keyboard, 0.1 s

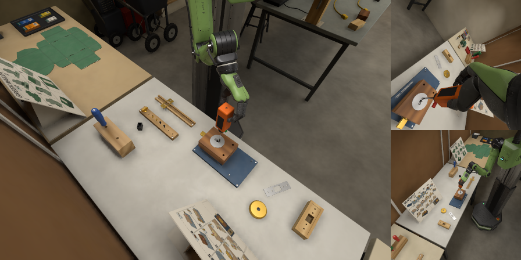R 115 538 415, -28 92 -28, 73 2 -68, 36, tips 16 19 124, 20 70 125, 4 70 125, -12 70 121. Base. Camera 806, 0 84 54, 100 -1 0

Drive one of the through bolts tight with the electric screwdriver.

> x15
